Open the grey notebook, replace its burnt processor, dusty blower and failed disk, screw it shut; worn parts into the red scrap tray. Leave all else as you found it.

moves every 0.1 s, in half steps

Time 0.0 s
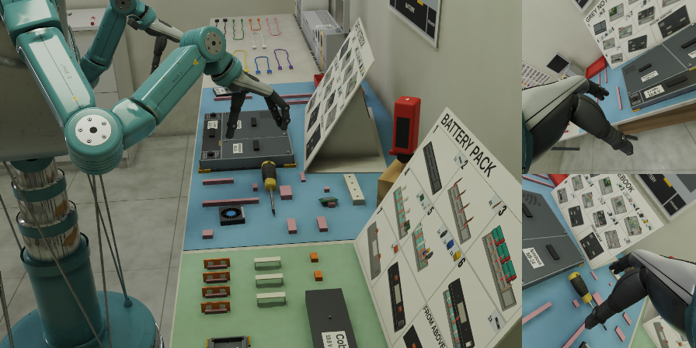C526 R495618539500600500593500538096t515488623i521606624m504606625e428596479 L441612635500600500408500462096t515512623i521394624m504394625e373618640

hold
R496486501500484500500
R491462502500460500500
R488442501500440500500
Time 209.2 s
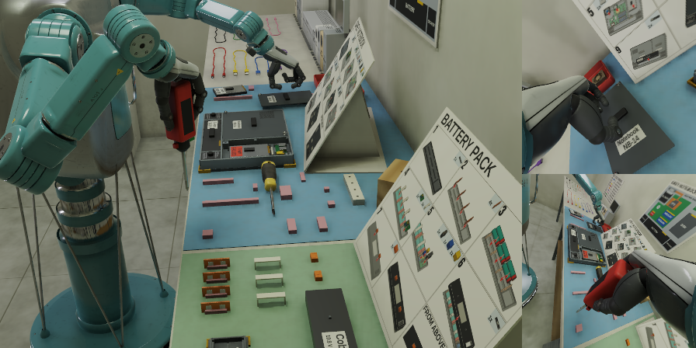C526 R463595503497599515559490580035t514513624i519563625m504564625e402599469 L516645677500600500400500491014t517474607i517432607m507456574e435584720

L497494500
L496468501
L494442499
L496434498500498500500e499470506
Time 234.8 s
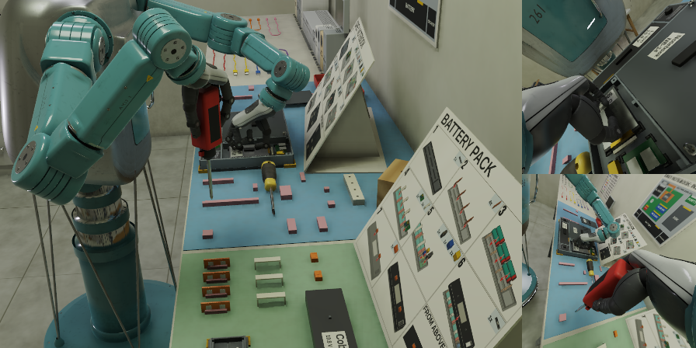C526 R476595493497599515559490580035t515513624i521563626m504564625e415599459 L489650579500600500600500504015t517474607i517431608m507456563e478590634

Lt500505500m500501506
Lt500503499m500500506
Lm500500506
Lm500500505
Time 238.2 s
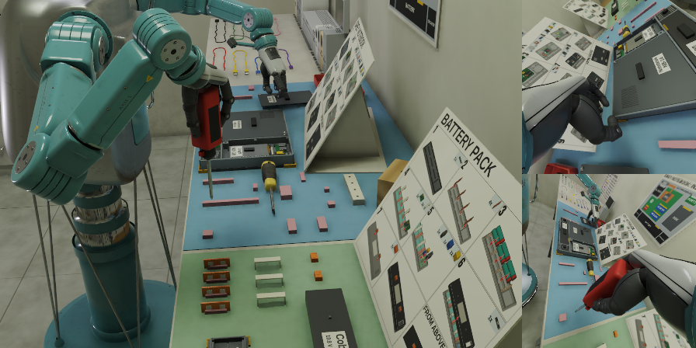C526 R476595493497599515559490580035t515513624i521563626m504564625e415599459 L507638645500600500445499584012t517472606i518433607m506456574e444580714

L520498580500428500500
L519496578499428498500
L519494578500430500500
L517494577500430500500
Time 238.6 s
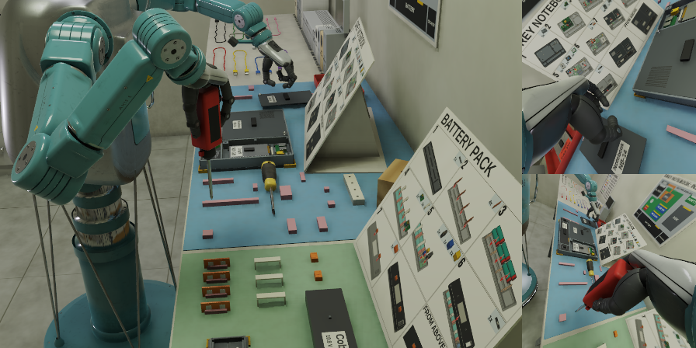C526 R476595493497599515559490580035t515513624i521563626m504564625e415599459 L511638662500600500411500545012t517472606i518433607m506456574e435578719

L521496574502430499500
L520502570502434499500
L514520552500450500500e500502500
L508536531500468500500e508504497
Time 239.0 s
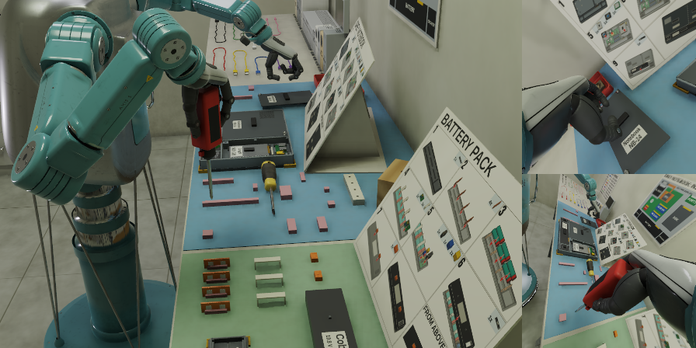C526 R476595493497599515559490580035t515513624i521563626m504564625e415599459 L515639676500600500400500502012t517472606i518433607m506456574e432579720

L502528513e505508496
L501510504e502504499
hold
hold
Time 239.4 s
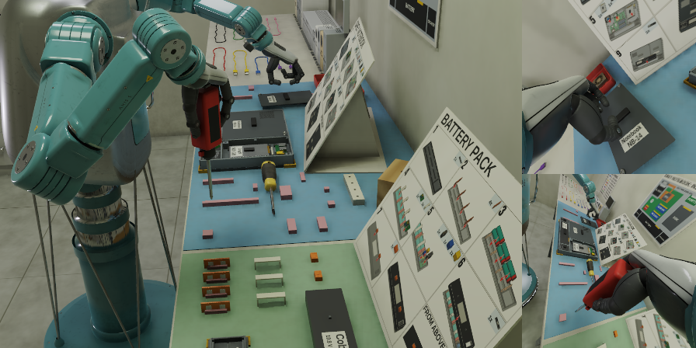C526 R476595493497599515559490580035t515513624i521563626m504564625e415599459 L516642678500600500400500496012t517472606i518433607m506456574e433579719

L500500500
hold
hold
L501524502500492500500
L503546500500486500500
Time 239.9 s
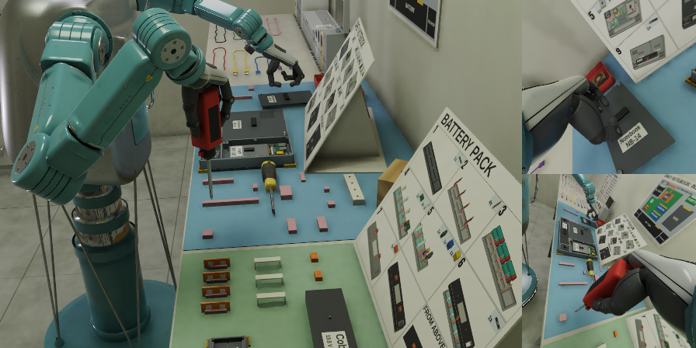C526 R476595493497599515559490580035t515513624i521563626m504564625e415599459 L516645678500600500400500492012t517472606i518433607m506456574e433580719

L502548499500490500500
L503532498
L502524499
L500522500500498500500
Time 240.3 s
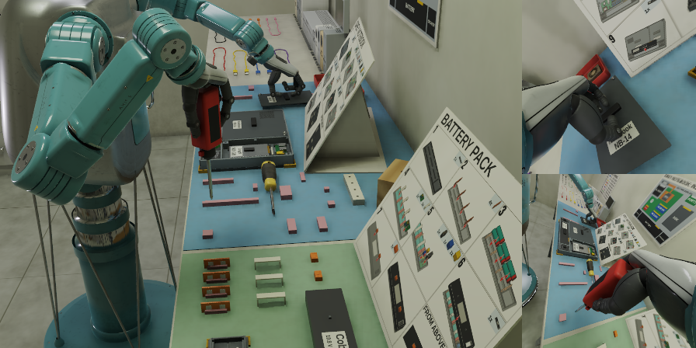C526 R476595493497599515559490580035t515513624i521563626m504564625e415599459 L516652677500600500401500489012t517472606i518433607m506456574e435583718

hold
L500504500500500500500
hold
Lt500495500i500504501
hold
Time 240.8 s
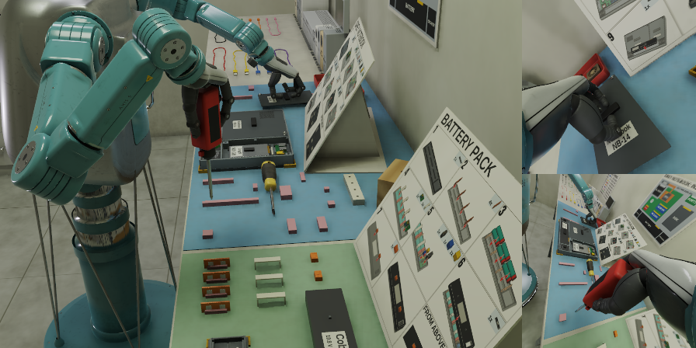C526 R476595493497599515559490580035t515513624i521563626m504564625e415599459 L517653677500600500401500489009t517470606i518436607m506456574e436584717

Lt500497501i500502501
Lt500498499i500502499m500500499
Lt501495497i501506497m500500497
Lt501492496i501508496
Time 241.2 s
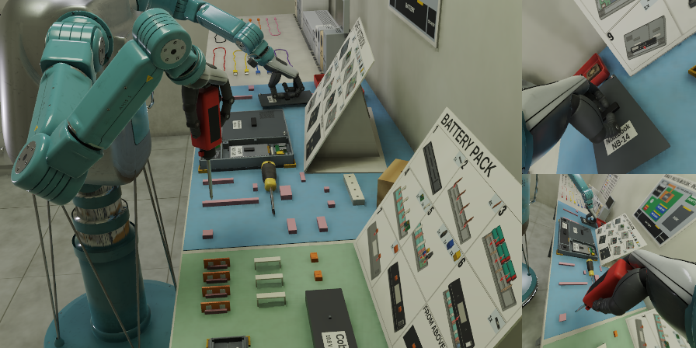C526 R476595493497599515559490580035t515513624i521563626m504564625e415599459 L516653677500600500401500489004t517467605i518439606m506456573e436584717

Lm500500497
Lt501492497i501507498m500500497
L500500500m500500497
L500496500m500500497
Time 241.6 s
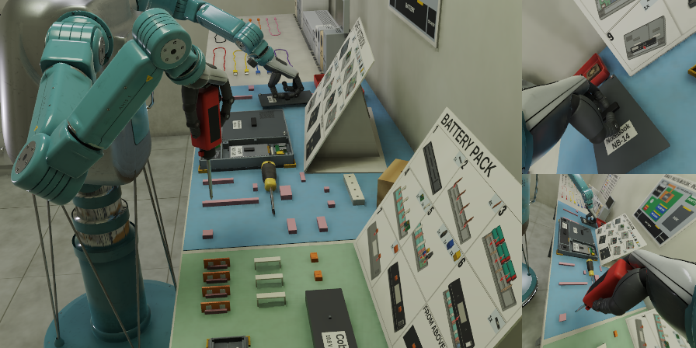C526 R476595493497599515559490580035t515513624i521563626m504564625e415599459 L516653677500600500401500489002t518465605i518440606m506456569e436584717

L498492501t501491496i501508497m500500497
L500488503
L500478503i502509496m500500497
L501464502
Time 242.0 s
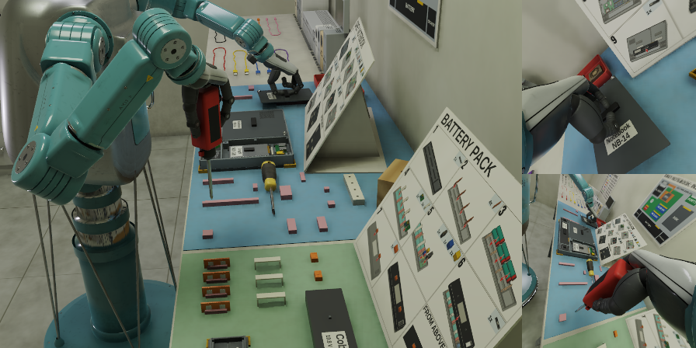C526 R476595493497599515559490580035t515513624i521563626m504564625e415599459 L516651678500600500401500489002t518465606i518440607m506456566e435583718

L500454500
L498452501m500499498
L498462501
hold
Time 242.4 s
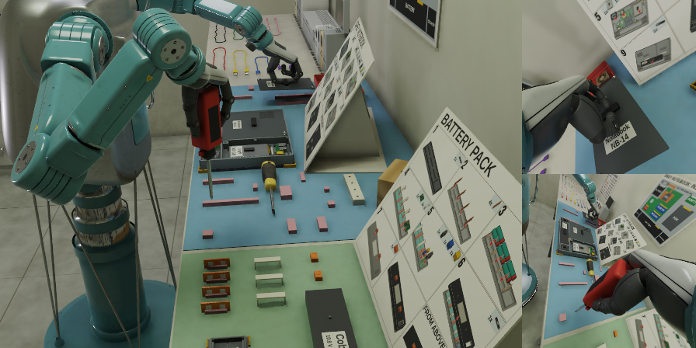C526 R476595493497599515559490580035t515513624i521563626m504564625e415599459 L516641678500600500401500489002t518465606i519440607m506455563e434580719

hold
hold
L500500500
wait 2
L479472478
L456446455
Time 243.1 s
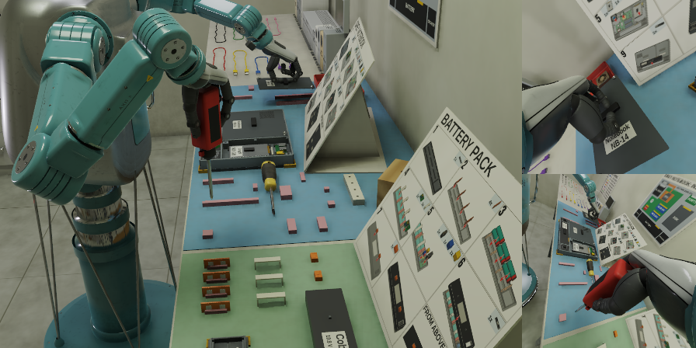C526 R476595493497599515559490580035t515513624i521563626m504564625e415599459 L516641678500600500401500489002t518465606i519440607m506455563e433579719

L443434440
L441438432e506482501
L446448421500502500500e524486492
L453460410
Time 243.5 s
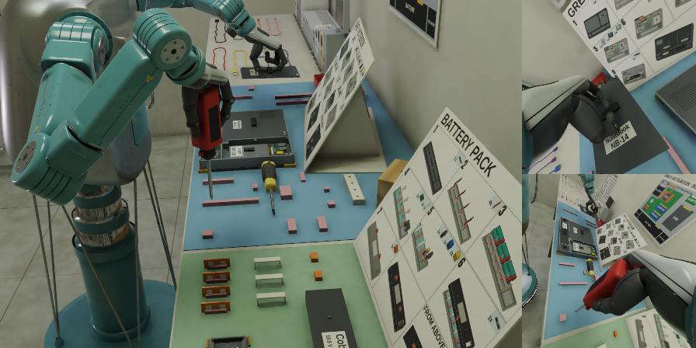C526 R476595493497599515559490580035t515513624i521563626m504564625e415599459 L504628665501600500401501489002t518465606i519440607m506455563e434576719

L461472404
L467482400500500500500
L474490395
L475494394500502500500e598512424
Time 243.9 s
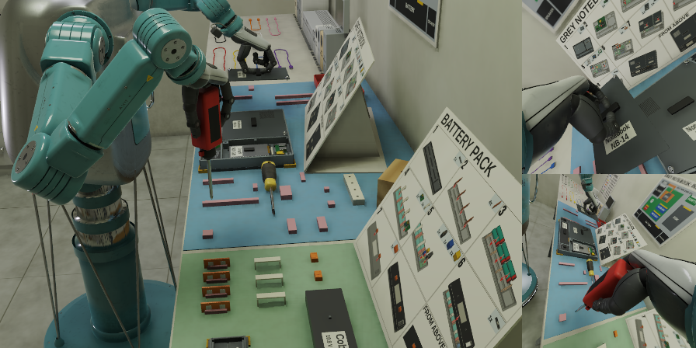C526 R476595493497599515559490580035t515513624i521563626m504564625e415599459 L495622642501600500401501489002t518465606i519440607m506455563e451579710

L476496391e597510413
L475496389499502498500e592508396
L476496388e587486390
L480496390e578458384
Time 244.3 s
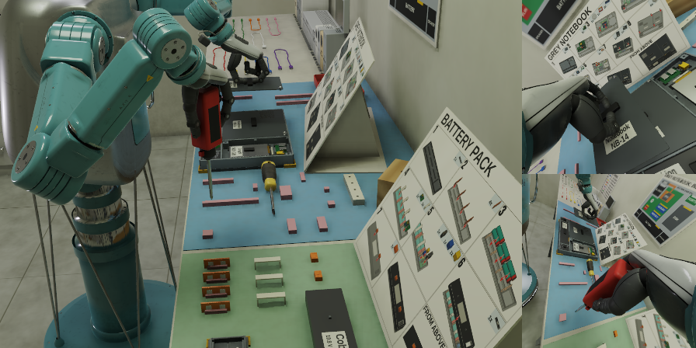C526 R476595493497599515559490580035t515513624i521563626m504564625e415599459 L490622618502600500400502491002t518465606i519440607m506455563e470579689

L481500392500502500500e563442378
L483506390e549438376
L494522395e533448380
L507538400e520482393
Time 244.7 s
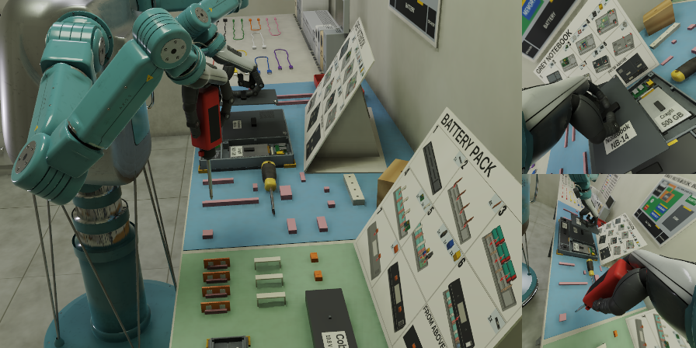C526 R476595493497599515559490580035t515513624i521563626m504564625e415599459 L487624595502600501400502491002t518465606i519440607m506455563e481568663

L524556412499502498500e510520413
L533570428e504542432
L530568450e500550457
L522556469e498548477
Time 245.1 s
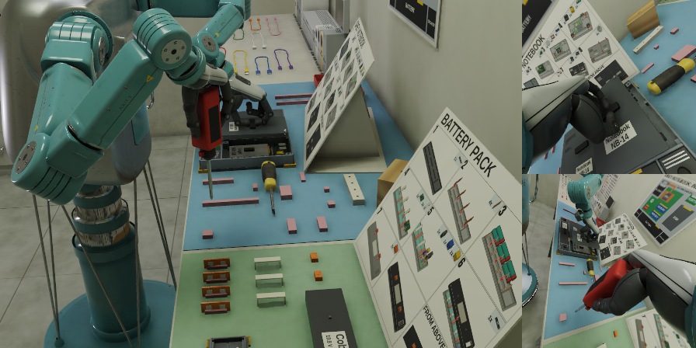C526 R476595493497599515559490580035t515513624i521563626m504564625e415599459 L492635581503600501400503491002t518465606i519440607m506455563e482574647

L510538487
L503524498
L501516502
L501512502
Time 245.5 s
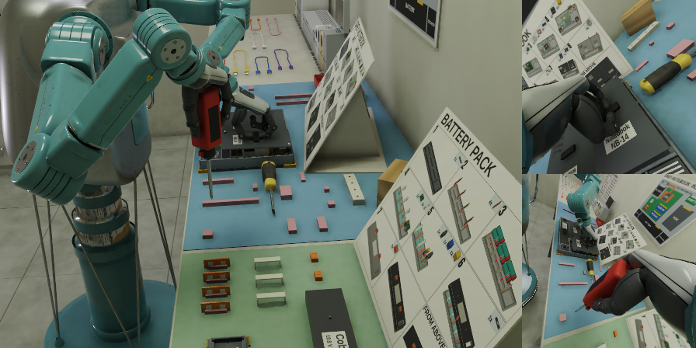C526 R476595493497599515559490580035t515513624i521563626m504564625e415599459 L494643578503600500400503492002t518465606i519440607m506455563e482579646

L500506500499500498500
hold
hold
hold
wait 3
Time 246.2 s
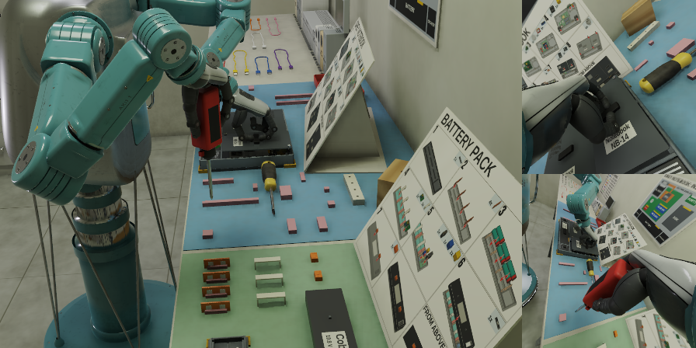C526 R476595493497599515559490580035t515513624i521563626m504564625e415599459 L494644578504600500400504492002t518465606i519440607m506455563e481579646

Lt502491496i501510494
hold
hold
hold
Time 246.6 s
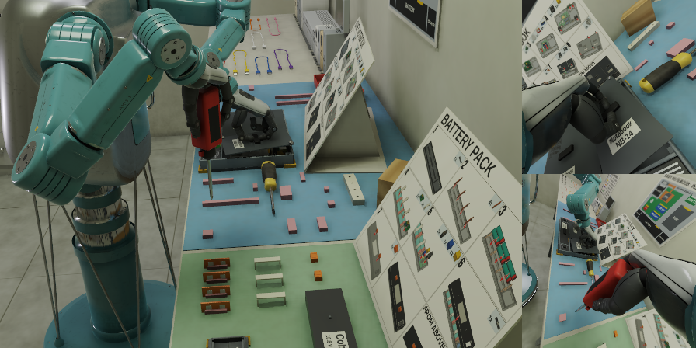C526 R476595493497599515559490580035t515513624i521563626m504564625e415599459 L494644578504600500400504492002t519465606i518441607m506455563e481579646

Rm501485493 L498504501502498499500
L497508502503498498500
L497510502
L498512501502500499500
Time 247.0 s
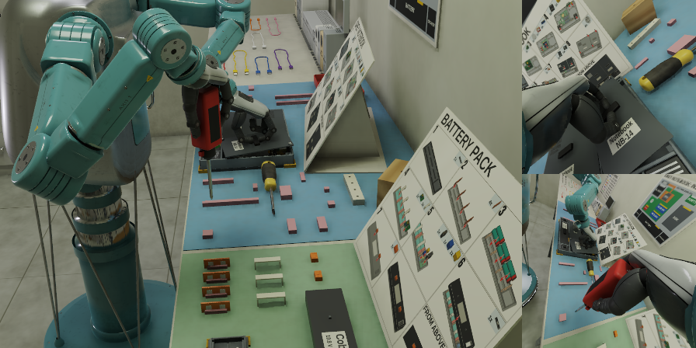C526 R476595493497599515559490580035t515513624i521563625m505564625e415599459 L494645578505600501401505491002t519465606i518441607m506455563e481580645

L498510501
L500508500
L500506500
L498504501
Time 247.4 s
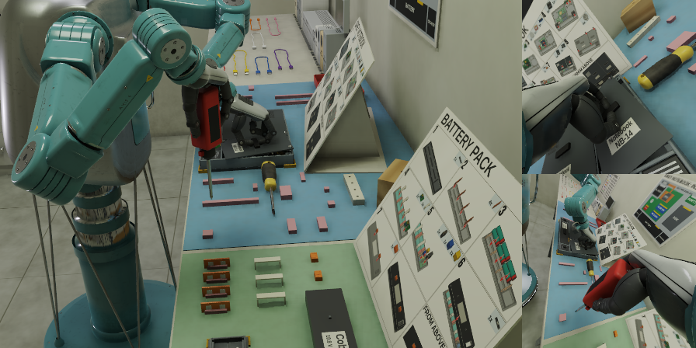C526 R476595493497599515559490580035t515513624i521563625m505564625e415599459 L494647578505600502401505491002t519466606i518441607m506455563e481581645

L498506501
L498508501
hold
L498510501
L497512500t500491496
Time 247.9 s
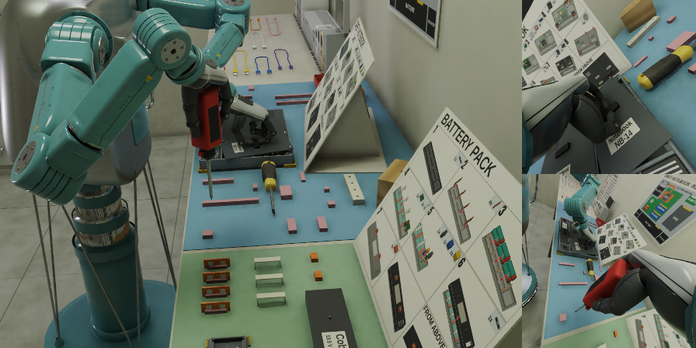C526 R476595493497599515559490580035t515513624i521563625m505564625e415599459 L494647578505600501401505491002t519466606i518440607m506455563e481581645

L497514500
L498514501
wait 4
L498506501
L498498501
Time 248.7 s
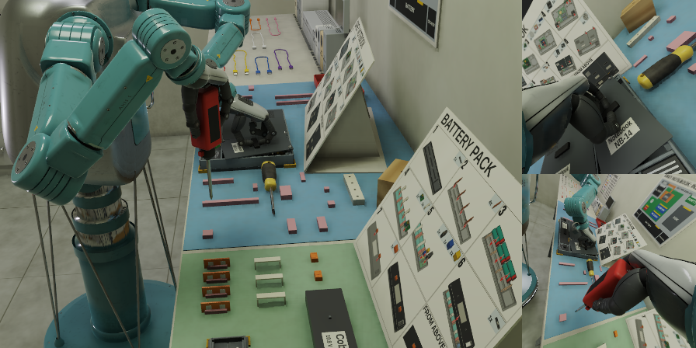C526 R476595493497599515559490580035t515513624i521563625m505564625e415599459 L494647578505600501401505491002t519466605i518440606m506455563e481582645

L500496500
Rt505544486 L499492498
L499490498
L500492500
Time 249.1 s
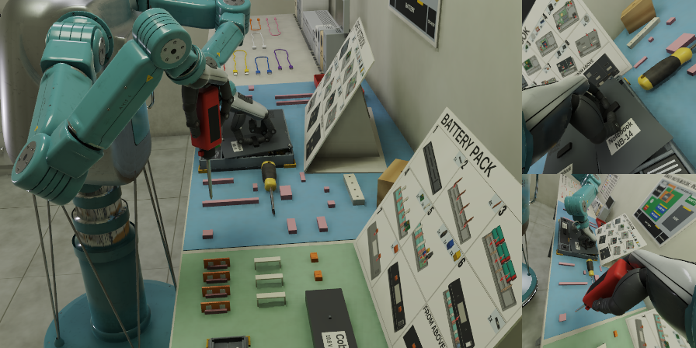C526 R476595493497599515559490580035t516513624i521563626m505564625e415599459 L493646578505600502401505491002t519466606i518441607m506455563e481581645

hold
hold
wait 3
Lt499491496
hold
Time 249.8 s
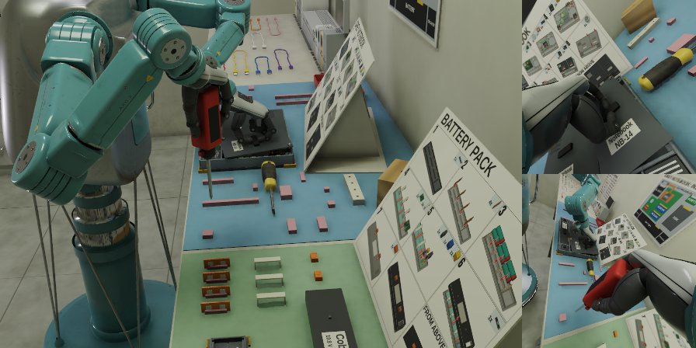C526 R476595493497599515559490580035t516513624i521563626m505563625e415599459 L494645578505600502401505491002t519466606i518441607m506455563e481581645

hold
L500502500498514504500
L503504500496526508500e501486532
L504506502498520507500
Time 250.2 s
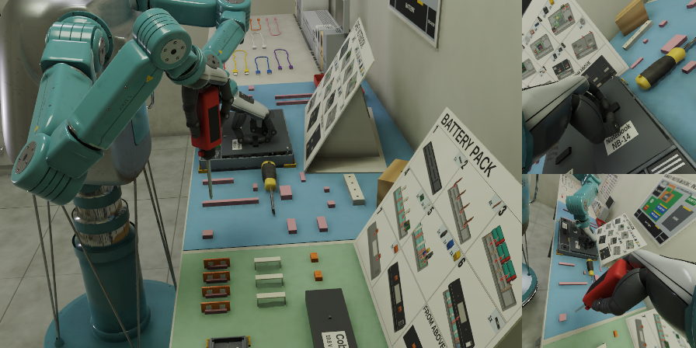C526 R476595493497599515559490580035t516513624i521563626m505563625e415599459 L494646578502600500400502500002t518466606i518441607m506455563e481580648

L500508500
L499508498
L500506500
hold
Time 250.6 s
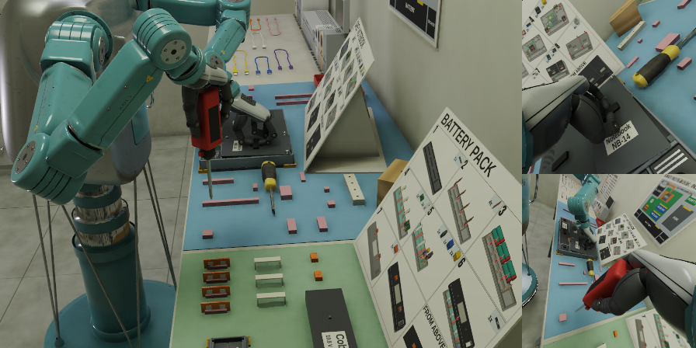C526 R476595493497599515559490580035t516513624i521563626m505563625e415599459 L494647578501600500400501503002t518466606i518441607m506455563e481580649

L500504500
L500504500
L500504500500502500500
L500506500
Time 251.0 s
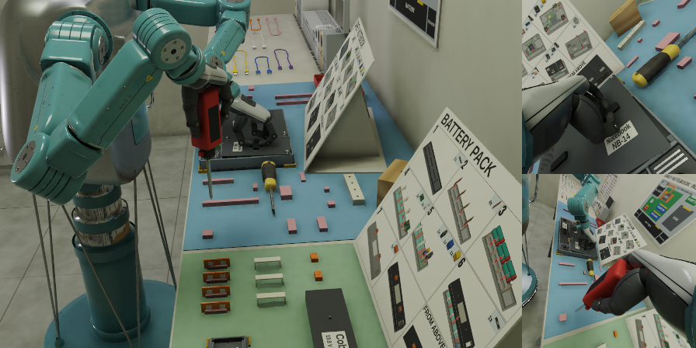C526 R476595493497599515559490580035t516513624i521563626m505563625e415599459 L494648578501600500400501503002t518466606i518441607m506455563e481580649

L500508500
hold
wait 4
L498502501
L498498501
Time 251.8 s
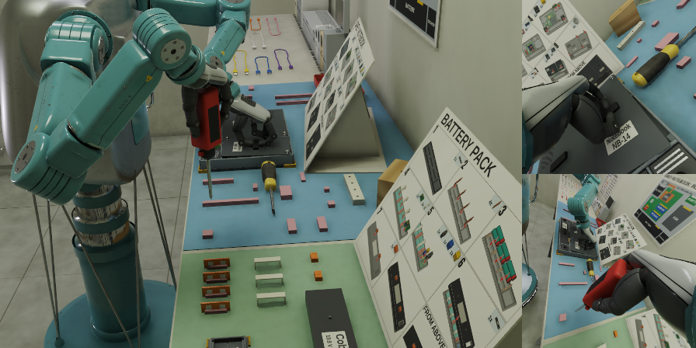C526 R476595493497599515559490580035t516513624i521563626m505563625e415599459 L494648578501600499400501504003t518466606i518441607m506455563e481580649

L500494500
L500492500
L500492500
L500494500
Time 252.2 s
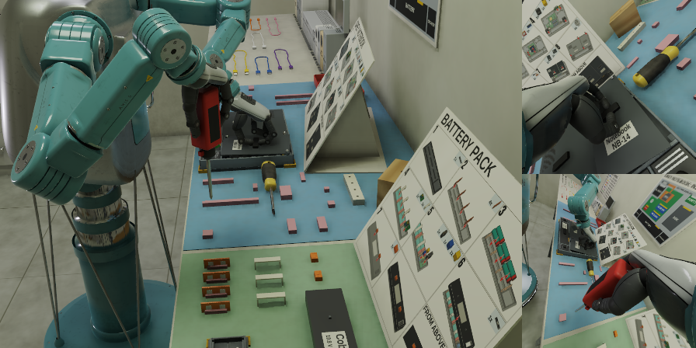C526 R476595493497599515559490580035t516513624i521563626m505563625e415599459 L494646578501600500400501504003t517466606i518441607m506455563e481580649

L500496500
hold
hold
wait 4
L500500500497490500500
